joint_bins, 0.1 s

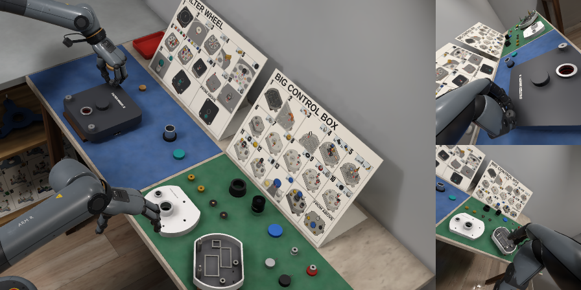R joints 78 120 -64 120 -78 61 -156, 464 -317 1096, 0 0 -100, 100 0 0, 96, tips 17 -13 122, 29 106 123, 6 107 125, -18 107 121. L joints 86 92 -96 97 128 -44 -41, 587 370 928, 0 1 -100, -68 73 0, 12, tips 17 -32 123, 25 -61 124, 6 -60 124, -13 -42 57. Torso joints 598. Base. Camera 291 -1117 2180, 30 64 -71, 93 -35 8

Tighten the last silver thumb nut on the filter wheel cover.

127 128 127 128 128 127 128 255 128 128 128 128 128 128 128 128 128 128 128 128 123 115 136 106 140 101 90 0 128 128 128 128 128 128 128 128 128 128 128 128 129 128 128 128
